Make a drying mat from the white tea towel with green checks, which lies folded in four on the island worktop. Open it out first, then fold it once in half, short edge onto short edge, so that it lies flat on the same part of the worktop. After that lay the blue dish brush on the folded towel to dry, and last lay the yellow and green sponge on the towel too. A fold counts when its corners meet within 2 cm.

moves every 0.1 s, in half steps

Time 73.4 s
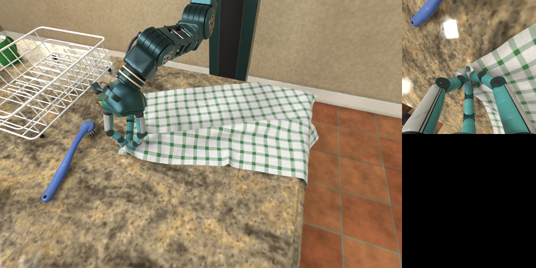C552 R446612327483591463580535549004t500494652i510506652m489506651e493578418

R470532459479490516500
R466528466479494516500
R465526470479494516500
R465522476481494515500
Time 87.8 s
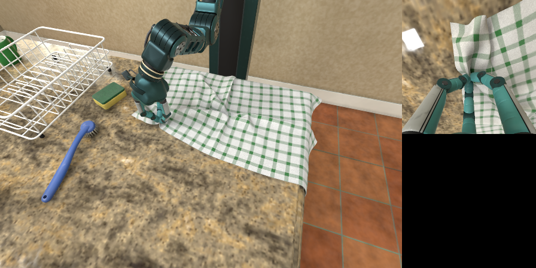C552 R461620358500600500591500541000t500496652i510506652m491505653e497586423

R486452471499482501500
R491466481
R495486493
R500498500500498500500
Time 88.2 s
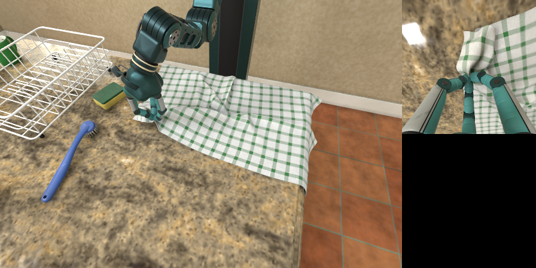C552 R459613354500600499588501548000t500496652i510506652m491505653e495581420

hold
hold
hold
R492500482496496502500
R483498462493490505500
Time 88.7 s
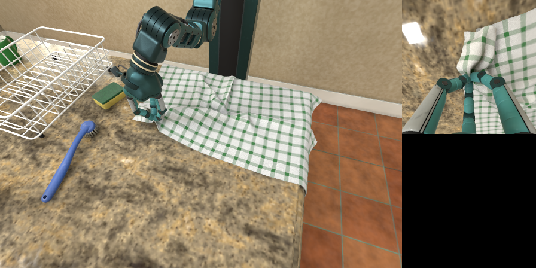C552 R459613352499600498587501550000t500496652i510506652m491505653e495581420

R477500451492488503500
R477504451490488505500
R478510453490488505500
R481514455490488505500
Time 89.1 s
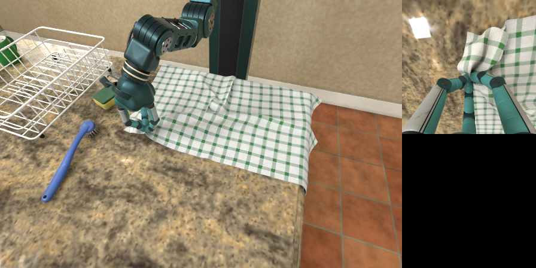C552 R454614342497600493582507557000t500496652i509505652m491505653e493575416

R483520462490490505500
R484524464489492506500
R485528467492492506500
R487524469492492506500
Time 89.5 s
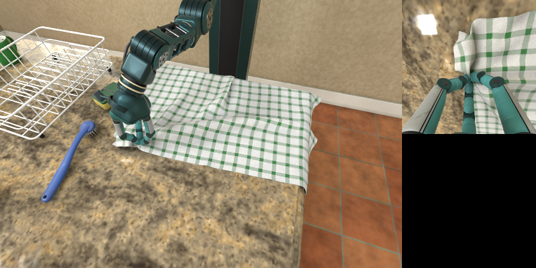C552 R451619335494599487578513562000t500497652i509505652m491505653e491572414

R492514482
hold
R499500499
hold
